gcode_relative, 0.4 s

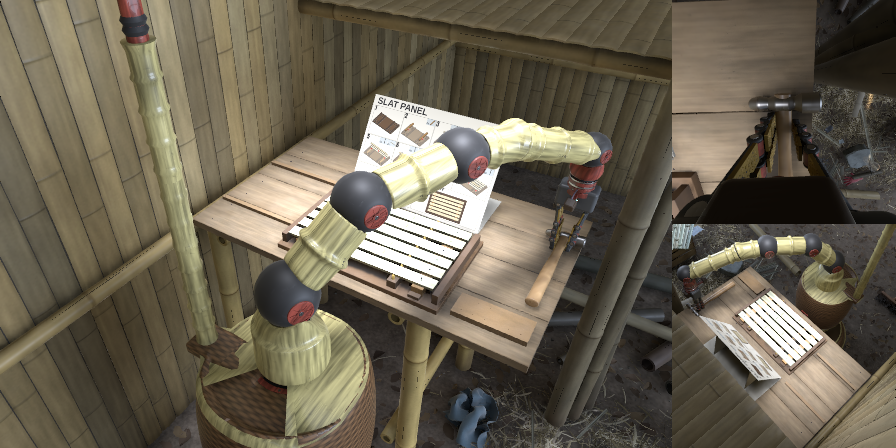R 720 -383 805, -2 1 -100, 0 -100 -1, 24. Base. Camera -522 -485 1713, 66 44 -61, 54 -84 -2

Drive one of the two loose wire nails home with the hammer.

G91 G1 X-22.2 Y12.1 Z57.7 A5.7 B-0.9 C-1.8 S0.1
